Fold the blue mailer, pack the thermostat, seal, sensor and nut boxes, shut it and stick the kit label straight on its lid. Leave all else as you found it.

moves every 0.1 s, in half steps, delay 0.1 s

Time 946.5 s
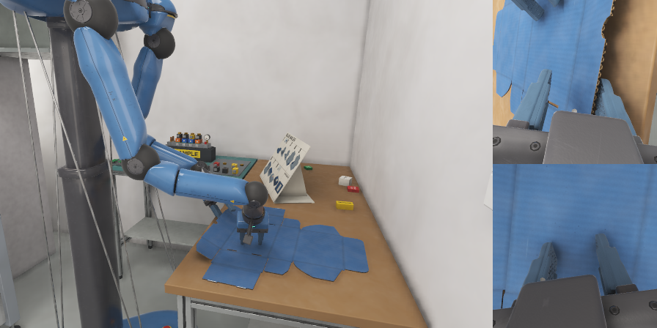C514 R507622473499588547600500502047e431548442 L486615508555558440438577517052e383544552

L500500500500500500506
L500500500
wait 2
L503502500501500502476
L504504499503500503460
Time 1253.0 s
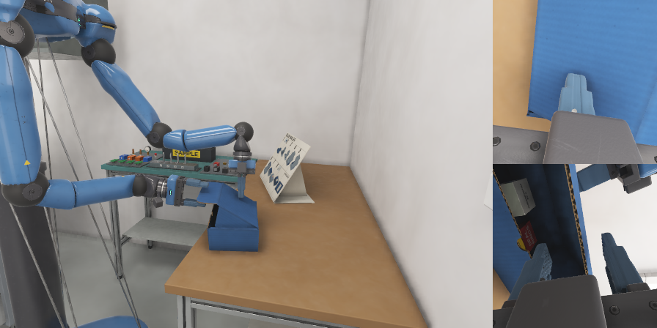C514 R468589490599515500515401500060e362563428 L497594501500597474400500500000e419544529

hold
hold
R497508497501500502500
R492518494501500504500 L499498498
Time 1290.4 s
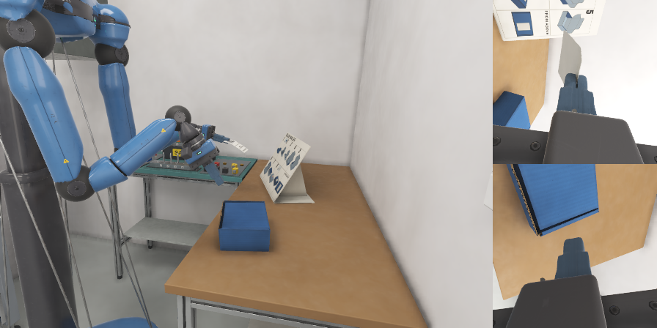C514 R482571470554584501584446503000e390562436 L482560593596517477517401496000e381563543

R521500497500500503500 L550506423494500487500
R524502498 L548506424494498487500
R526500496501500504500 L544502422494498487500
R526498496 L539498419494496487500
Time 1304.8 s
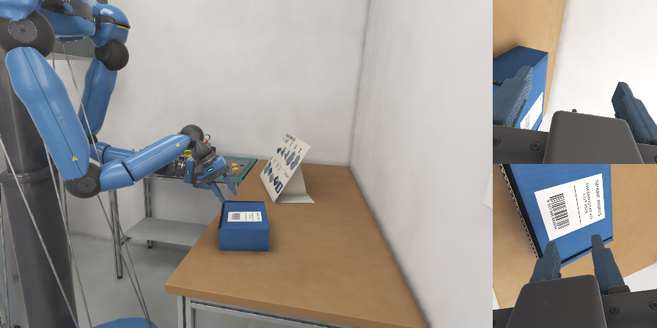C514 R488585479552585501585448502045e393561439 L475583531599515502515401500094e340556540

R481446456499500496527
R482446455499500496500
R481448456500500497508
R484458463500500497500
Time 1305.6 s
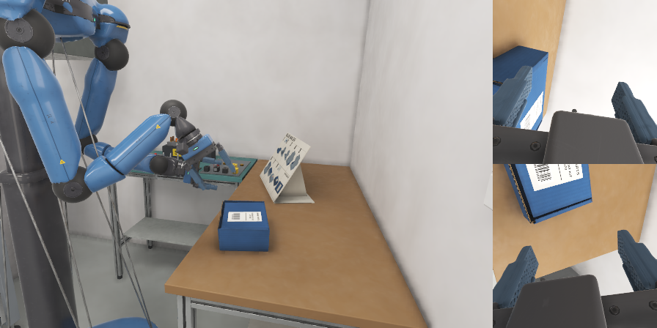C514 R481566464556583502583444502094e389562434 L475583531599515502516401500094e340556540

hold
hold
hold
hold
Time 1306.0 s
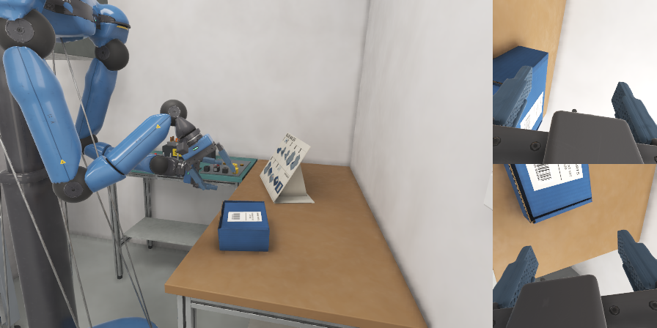C514 R481566464556583501583444502094e389562434 L475583531599516502516401500094e340556540

hold
hold
hold
hold
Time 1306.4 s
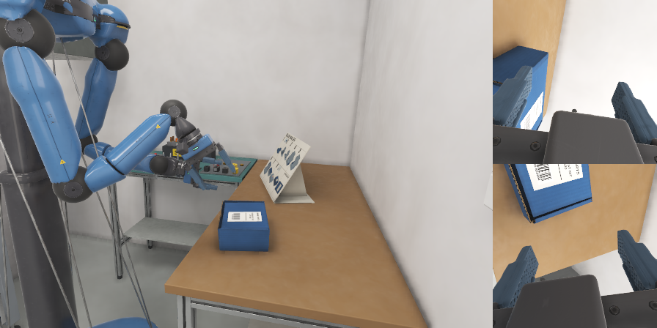C514 R481566464556583501583444502094e389562434 L475583531599516502516401500094e340556540

done
